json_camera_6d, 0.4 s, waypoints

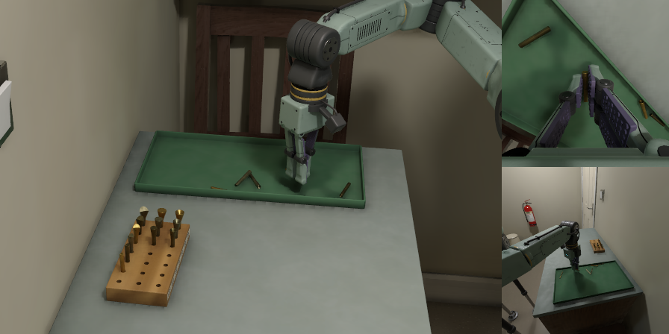R 91 5 1523, -6 86 50, -76 28 -58, 7. Base. Camera 790, 4 -87 -49
{"arm": {"position": [0.091, 0.005, 1.523], "rotation": [0.642, 0.416, -0.644, -0.764, 0.283, -0.579], "gripper": 0.007}, "base": [0.000, 0.000, 0.000]}

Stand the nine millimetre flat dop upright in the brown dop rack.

{"arm": {"position": [0.088, -0.017, 1.508], "rotation": [0.901, 0.263, -0.346, -0.431, 0.435, -0.791], "gripper": 0.000}, "base": [0.000, 0.000, 0.000]}
